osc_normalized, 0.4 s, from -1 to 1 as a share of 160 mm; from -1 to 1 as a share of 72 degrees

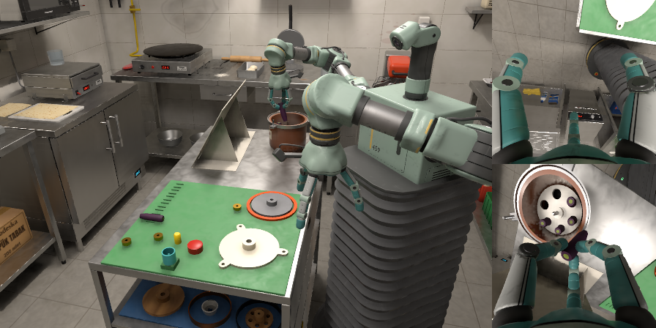R 155 -578 221, -18 -9 -98, 64 75 -18, 18, tips 0 -20 145, 10 6 143, -18 10 146. L 490 235 303, 0 0 -100, 0 -100 0, 142, tips 0 82 147, 71 -41 147, -71 -41 147. Base. Camera 905 842 779, -33 -82 -46, -92 39 -3

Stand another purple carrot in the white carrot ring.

[-0.285, -0.166, -0.016, -0.100, 0.090, -0.470, 0.96, 0.000, 0.000, 0.000, 0.000, 0.000, 0.000, 0.000, 0.000, 0.000, 0.000, 0.000, 0.000, 0.000, 0.000, 0.000, -1.00, 0.000, 0.000, 0.000, 0.000, 0.000, 0.000, 0.000, 0.000, 0.000, 0.000, 0.000, 0.000]
